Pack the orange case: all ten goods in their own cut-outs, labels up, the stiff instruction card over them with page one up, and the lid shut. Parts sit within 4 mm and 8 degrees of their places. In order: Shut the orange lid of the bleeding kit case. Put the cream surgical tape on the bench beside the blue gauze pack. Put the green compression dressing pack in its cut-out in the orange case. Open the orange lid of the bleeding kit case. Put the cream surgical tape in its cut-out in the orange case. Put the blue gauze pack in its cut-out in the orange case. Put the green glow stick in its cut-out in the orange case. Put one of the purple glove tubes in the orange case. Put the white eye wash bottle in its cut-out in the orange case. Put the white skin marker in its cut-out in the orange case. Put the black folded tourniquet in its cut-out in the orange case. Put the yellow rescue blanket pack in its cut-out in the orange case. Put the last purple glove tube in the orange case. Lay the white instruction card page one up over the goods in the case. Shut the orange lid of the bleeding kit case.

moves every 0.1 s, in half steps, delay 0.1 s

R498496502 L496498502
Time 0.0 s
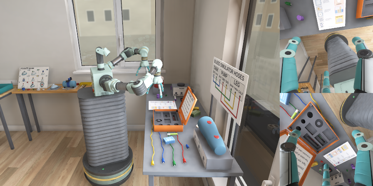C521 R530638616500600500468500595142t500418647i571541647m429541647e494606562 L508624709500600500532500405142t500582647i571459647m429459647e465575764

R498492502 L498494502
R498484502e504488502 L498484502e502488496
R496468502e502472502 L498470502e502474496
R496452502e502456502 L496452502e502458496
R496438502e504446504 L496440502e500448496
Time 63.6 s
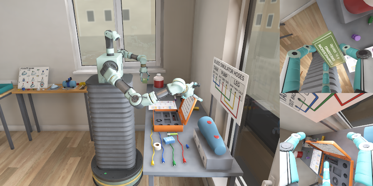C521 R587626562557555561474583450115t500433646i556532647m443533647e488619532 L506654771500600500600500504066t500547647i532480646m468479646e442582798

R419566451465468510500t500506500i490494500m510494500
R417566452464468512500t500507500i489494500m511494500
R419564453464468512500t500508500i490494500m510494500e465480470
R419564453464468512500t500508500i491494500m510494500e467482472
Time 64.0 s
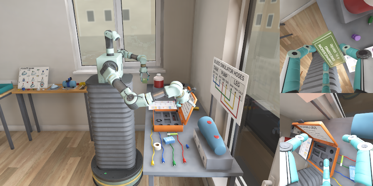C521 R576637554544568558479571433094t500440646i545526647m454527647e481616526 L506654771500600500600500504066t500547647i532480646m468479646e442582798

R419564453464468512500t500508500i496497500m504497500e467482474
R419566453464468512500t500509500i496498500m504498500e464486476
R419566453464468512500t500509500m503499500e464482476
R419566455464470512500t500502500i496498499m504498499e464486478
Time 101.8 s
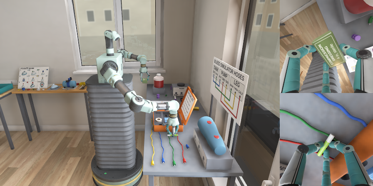C521 R556702559500600500501500600015t500482647i512508648m488508647e489627539 L506654771500600500600500504066t500547647i532480646m468479646e442582798

Ri494496499m505496499
Rt500501500i494496499m505496499
Ri494496499m506496499
Rt500502499i498498498m502498499
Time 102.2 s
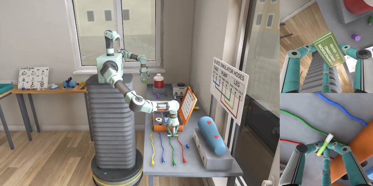C521 R556702559500600500501500600010t500480647i508505648m492506647e490627539 L506654771500600500600500504066t500547647i532480646m468479646e442582798

Rt500506497i494496496m505496496
Rt500509496i490493493m509494493
Rt500509496
hold
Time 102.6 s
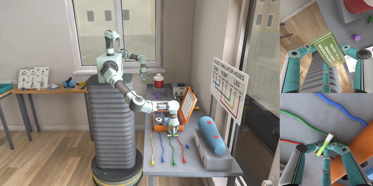C521 R556702559500600500501500600007t500481647i506505647m493505646e489627539 L506654771500600500600500504066t500547647i532480646m468479646e442582798

R496486500500498500500
R496464500
R496438502500490500500
R497418506500478500500
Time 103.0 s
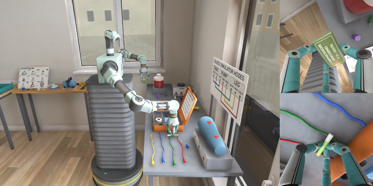C521 R555699559500600500500500600007t500481647i506505647m494505646e489625537 L506654771500600500600500504066t500547647i532480646m468479646e442582798

R495412509500464500500
R494418517500456500500
R493430527500454502500
R494442540500452502500
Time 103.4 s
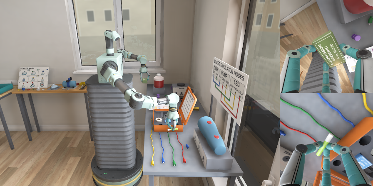C521 R555685562501600500477500597007t500481647i506505647m494505646e490617533 L506654771500600500600500504066t500547647i532480646m468479646e442582798

R494452552500452500500
R493464566500452500500
R491476580500452500500
R490488591502452502500
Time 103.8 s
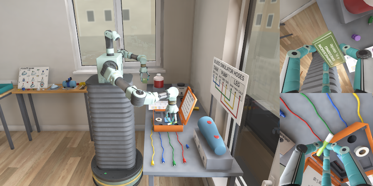C521 R554679570500600500455501589007t500481647i506505647m494505646e494614535 L506654771500600500600500504066t500547647i532480646m468479646e442582798

R489496599502452500500
R491502600502454500500
R493506600500454500500
R493508596500454500500
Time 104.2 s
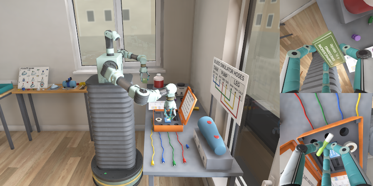C521 R553678588500600500430500571007t500481647i506505647m494504646e500614541 L506654771500600500600500504066t500547647i532480646m468479646e442582798

R494508594500452500500
R494508588500452500500
R494508586500452500500
R493510584502452500500
